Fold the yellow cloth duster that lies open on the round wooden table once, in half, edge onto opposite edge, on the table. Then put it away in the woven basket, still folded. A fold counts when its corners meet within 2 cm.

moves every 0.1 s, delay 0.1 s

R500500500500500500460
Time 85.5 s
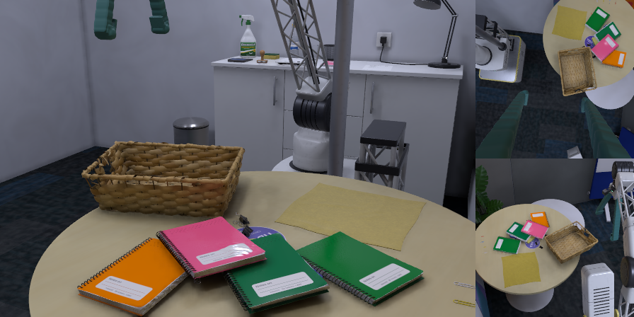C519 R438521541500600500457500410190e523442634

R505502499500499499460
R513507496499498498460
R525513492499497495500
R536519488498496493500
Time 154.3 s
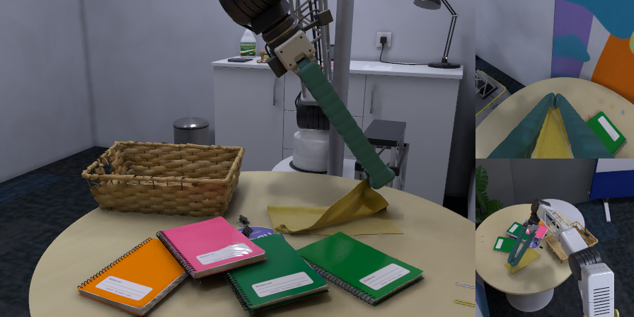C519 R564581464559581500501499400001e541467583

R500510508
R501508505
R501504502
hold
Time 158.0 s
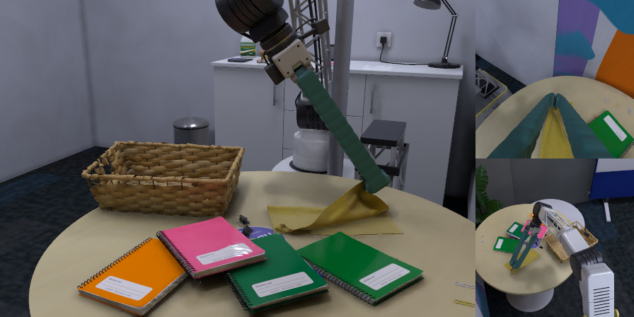C519 R564585467559581501501500400001e541466585

hold
hold
hold
hold
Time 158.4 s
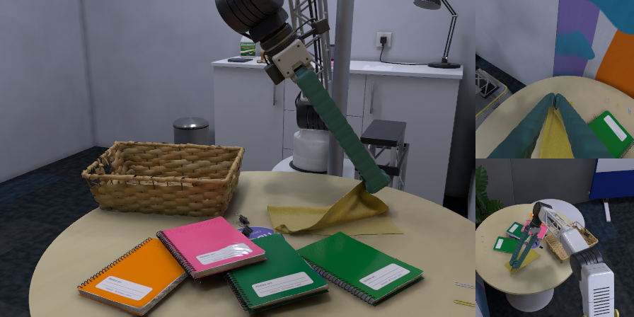C519 R564585467559581501501500400001e541466585

hold
hold
hold
hold
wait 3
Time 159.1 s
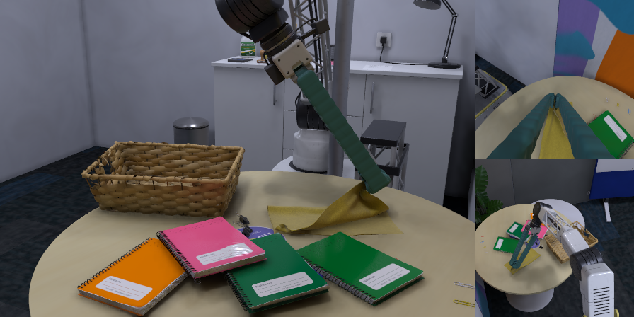C519 R564585467559581501501500400001e541466585

hold
hold
hold
hold
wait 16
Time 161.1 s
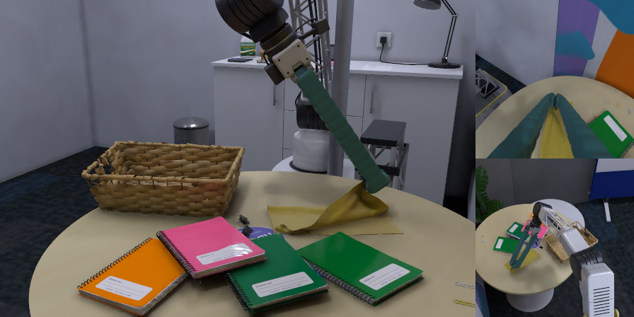C519 R564585467559581501501500400001e541466585

hold
hold
hold
hold
hold
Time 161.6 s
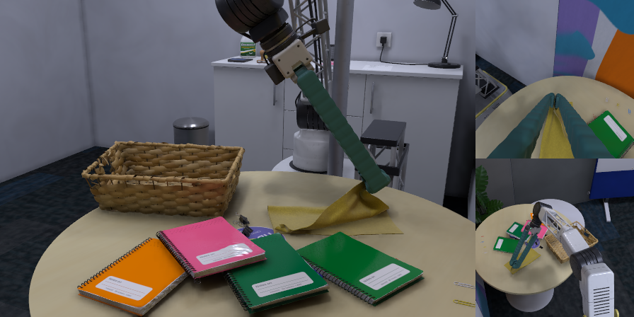C519 R564585467559581501501500400001e541466585

hold
hold
hold
hold
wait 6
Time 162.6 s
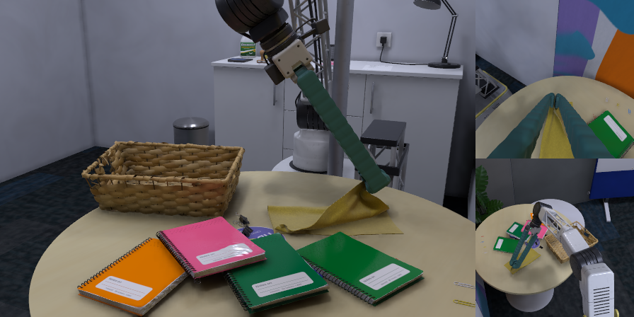C519 R564585467559581501501500400001e541466585

hold
hold
hold
hold
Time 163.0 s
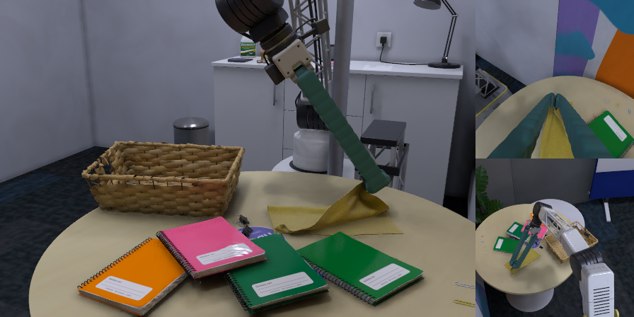C519 R564585467559581501501500400001e541466585

hold
hold
hold
hold
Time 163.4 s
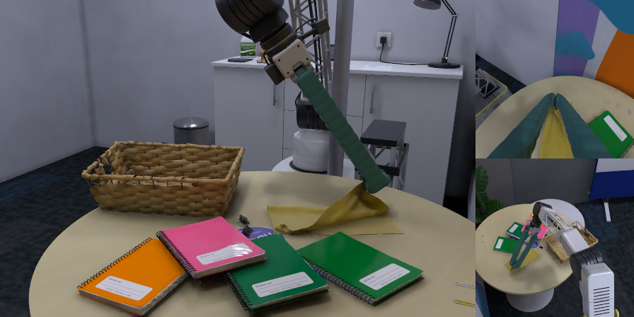C519 R564585467559581501501500400001e541466585

hold
hold
hold
hold
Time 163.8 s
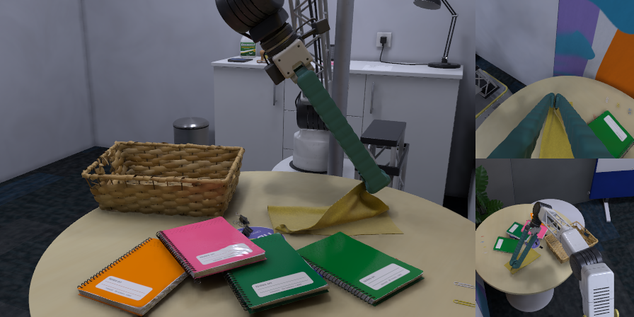C519 R564585467559581501501500400001e541466584

hold
hold
hold
hold
hold
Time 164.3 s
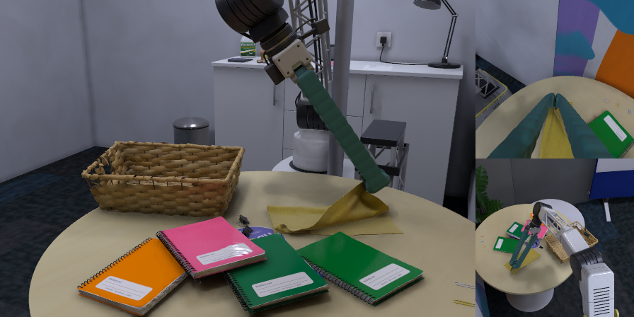C519 R564585467559581501501500400001e541466585

hold
hold
hold
hold
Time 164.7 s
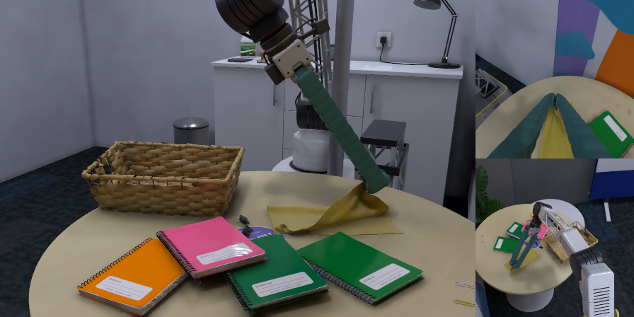C519 R564585467559581501501500400001e541466585

hold
hold
hold
hold
hold
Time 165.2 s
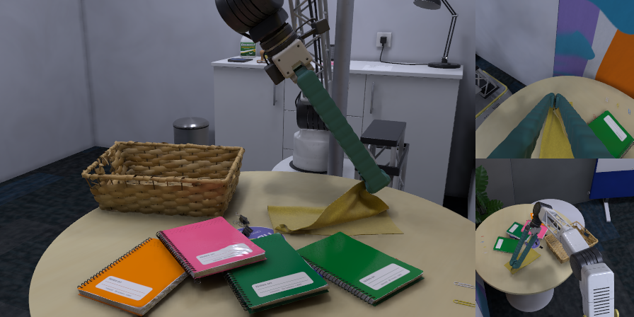C519 R564585467559581501501500400001e541466585

hold
hold
hold
hold
hold
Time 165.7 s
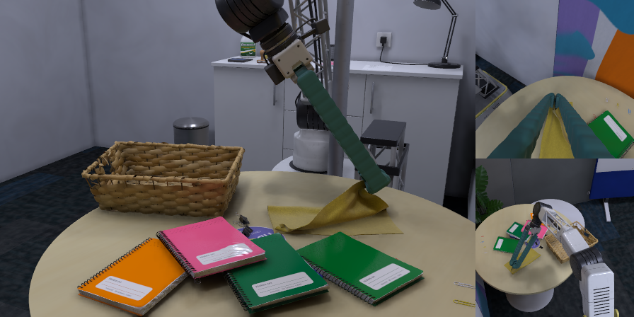C519 R564585467559581501501500400001e541466585

hold
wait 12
R503498499
R505497498
R509496496
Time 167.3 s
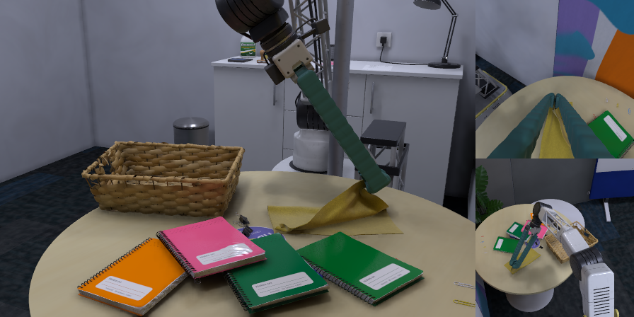C519 R565585467559581501501500400001e541466585

R511496494
R512497493
R510499493
R507500495
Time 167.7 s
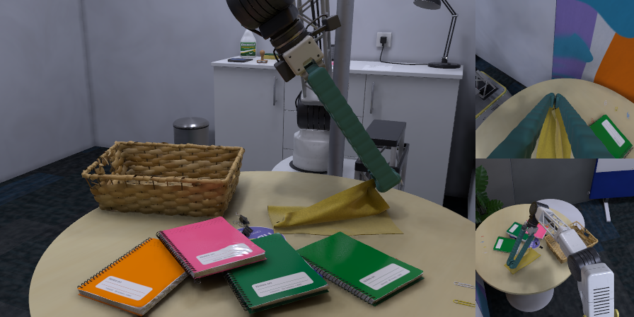C519 R569584465559581501501500400001e543467583

R504500497499500500500
R502499499
hold
hold
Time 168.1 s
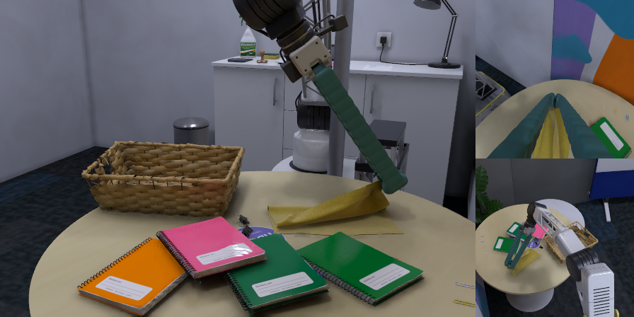C519 R571584463559581501501500400001e544467582

hold
hold
hold
hold
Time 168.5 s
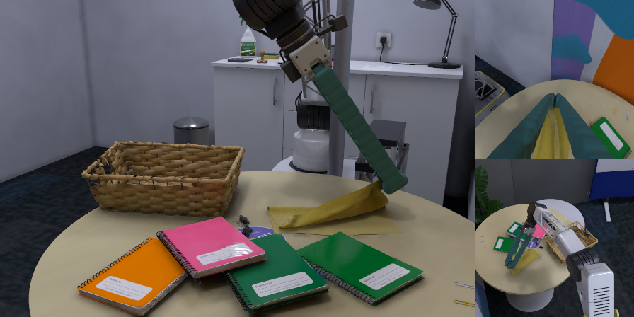C519 R571584463559581500501499400001e544467582

hold
hold
hold
hold
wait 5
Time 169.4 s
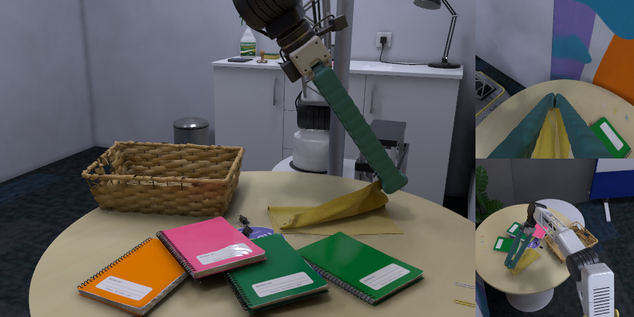C519 R571584463559581500501499400001e544467582

hold
hold
hold
hold
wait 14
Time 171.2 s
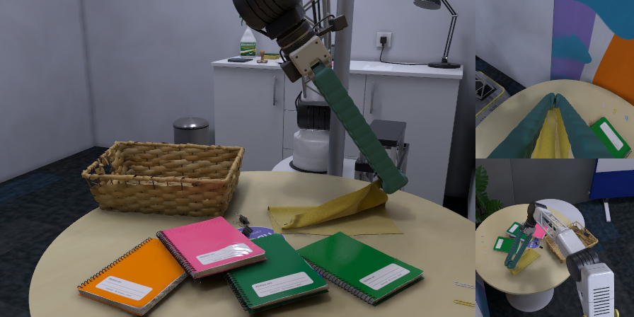C519 R571584463559581500501499400001e544467582

hold
hold
hold
hold
hold
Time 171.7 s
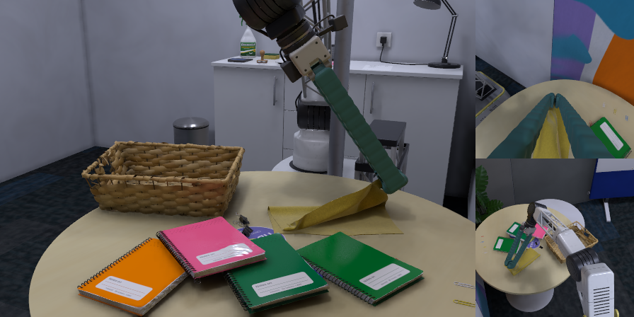C519 R571584463559581500501499400001e544467582

hold
hold
hold
hold
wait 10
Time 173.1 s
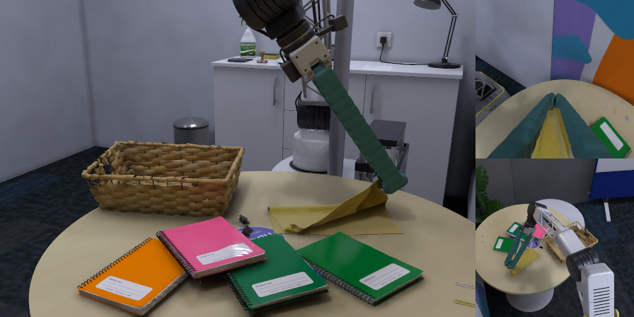C519 R571584463559581500501499400001e544467582

hold
R501501495503500499500
R502503490505500498500
R504508484508500496500
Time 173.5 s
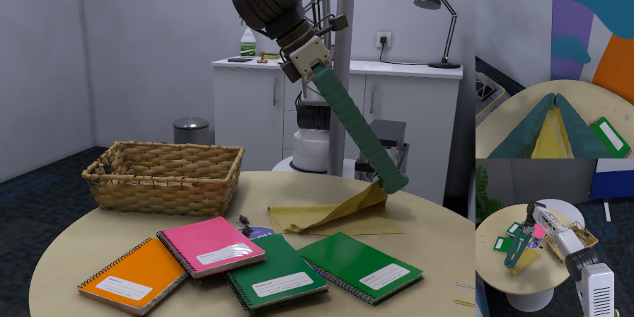C519 R571584461559581502501502400001e544468581

R504508481510500494500
R504513480511500494500
R503515483511501495500
R503517487510501496500
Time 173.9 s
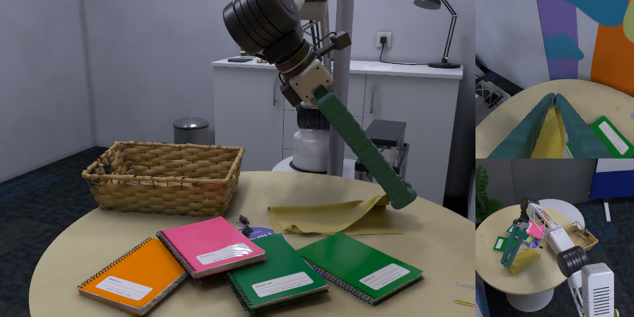C519 R573588453564576513502516401001e540486564

R502518491508500498500
R501515495506500499500
R500510498504501500527
hold
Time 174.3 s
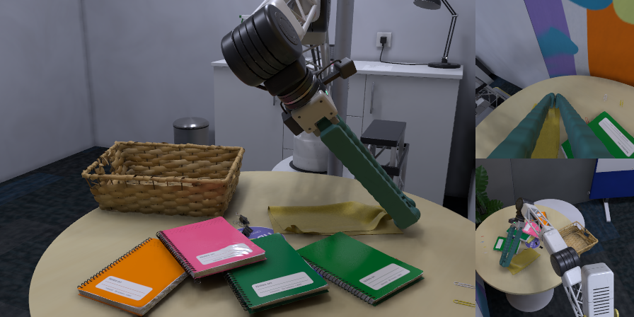C519 R573595450565573521501527404001e539504552

R501500501
hold
hold
hold
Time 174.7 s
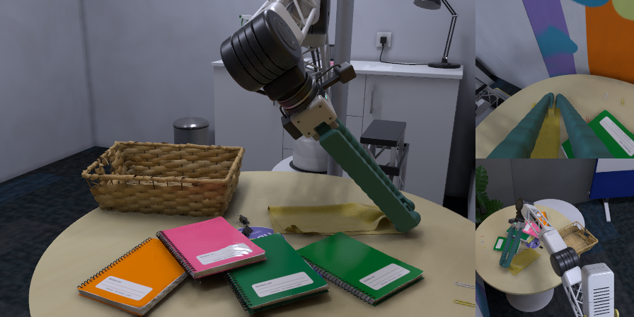C519 R573596450565573522501528404011e538505551

R500499500
hold
hold
hold
R498490500499500499500
